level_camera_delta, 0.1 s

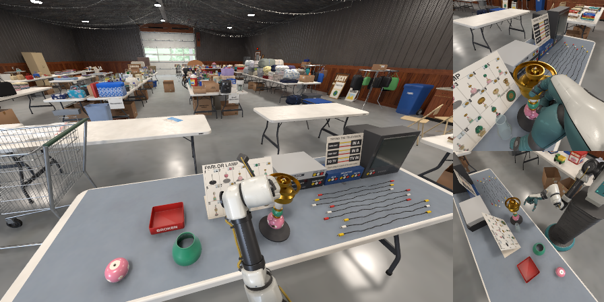R 116 433 499, -25 80 54, 87 -6 49, 54, tips 15 0 124, 15 94 126, 6 44 74, -10 40 66, -21 39 59. Base. Camera 1530, 0 47 88, 100 0 0

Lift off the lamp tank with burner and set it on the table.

R529473505491485495501t500500500i500500500m500500499r500500500l500500500 B500500500
